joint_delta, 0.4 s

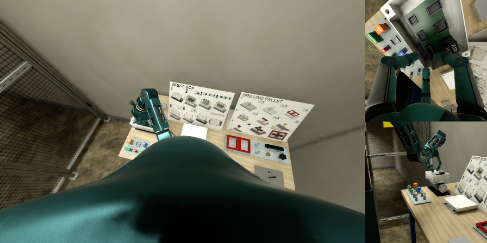R joints -23 22 96 42 -108 112, 435 227 170, 1 0 -100, 31 -95 1, 38, tips 0 -27 152, 24 14 153, -24 14 153. Torso joints 826. Base. Camera 93 1 853, 45 1 -89, 1 -100 0

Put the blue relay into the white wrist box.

R408391566474579535501t500500500i500500499m500500500
